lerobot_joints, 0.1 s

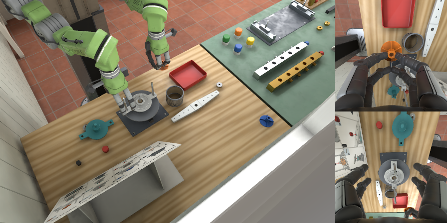R joints -14 0 62 54 114 157 -53, 525 -85 202, 0 2 -100, -100 1 0, 101, tips 18 -59 147, 18 58 147, -18 58 147, -18 -58 147. L joints -9 -31 84 59 123 145 -48, 444 136 175, 1 -1 -100, 100 0 1, 12, tips 18 14 146, 18 -14 146, -18 -6 143, -18 7 143. Torso joints 839. Base. Camera 1017 -221 901, -42 30 -85, 58 81 0
{"right_j1.pos": -13.6, "right_j2.pos": 0.3, "right_j3.pos": 62.2, "right_j4.pos": 53.9, "right_j5.pos": 113.7, "right_j6.pos": 156.7, "right_j7.pos": -53.0, "right_grip.pos": 80, "right_thumb_x.pos": 18.5, "right_thumb_y.pos": -58.6, "right_thumb_z.pos": 146.7, "right_index_x.pos": 18.4, "right_index_y.pos": 58.0, "right_index_z.pos": 146.8, "right_middle_x.pos": -18.4, "right_middle_y.pos": 58.3, "right_middle_z.pos": 146.8, "right_ring_x.pos": -18.4, "right_ring_y.pos": -58.2, "right_ring_z.pos": 146.6, "left_j1.pos": -9.4, "left_j2.pos": -31.3, "left_j3.pos": 84.0, "left_j4.pos": 59.0, "left_j5.pos": 122.8, "left_j6.pos": 144.7, "left_j7.pos": -48.2, "left_grip.pos": 9, "left_thumb_x.pos": 18.1, "left_thumb_y.pos": 14.1, "left_thumb_z.pos": 145.9, "left_index_x.pos": 18.4, "left_index_y.pos": -13.8, "left_index_z.pos": 145.6, "left_middle_x.pos": -18.4, "left_middle_y.pos": -5.8, "left_middle_z.pos": 142.6, "left_ring_x.pos": -18.4, "left_ring_y.pos": 6.8, "left_ring_z.pos": 142.8, "t1.pos": 838.6, "forward.pos": 0.0, "left.pos": 0.0, "turn_left.pos": 0.0}

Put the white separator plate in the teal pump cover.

{"right_j1.pos": -20.0, "right_j2.pos": 3.1, "right_j3.pos": 58.4, "right_j4.pos": 54.8, "right_j5.pos": 113.2, "right_j6.pos": 156.6, "right_j7.pos": -46.8, "right_grip.pos": 80, "right_thumb_x.pos": 18.5, "right_thumb_y.pos": -58.8, "right_thumb_z.pos": 146.7, "right_index_x.pos": 18.4, "right_index_y.pos": 58.1, "right_index_z.pos": 146.7, "right_middle_x.pos": -18.4, "right_middle_y.pos": 58.7, "right_middle_z.pos": 146.7, "right_ring_x.pos": -18.4, "right_ring_y.pos": -58.5, "right_ring_z.pos": 146.6, "left_j1.pos": -8.0, "left_j2.pos": -32.2, "left_j3.pos": 74.0, "left_j4.pos": 65.2, "left_j5.pos": 128.9, "left_j6.pos": 136.0, "left_j7.pos": -43.3, "left_grip.pos": 0, "left_thumb_x.pos": 18.1, "left_thumb_y.pos": 5.8, "left_thumb_z.pos": 142.4, "left_index_x.pos": 18.4, "left_index_y.pos": -1.4, "left_index_z.pos": 140.4, "left_middle_x.pos": -18.4, "left_middle_y.pos": -1.0, "left_middle_z.pos": 140.2, "left_ring_x.pos": -18.4, "left_ring_y.pos": 2.1, "left_ring_z.pos": 140.8, "t1.pos": 838.6, "forward.pos": -0.1, "left.pos": -0.1, "turn_left.pos": 0.0}
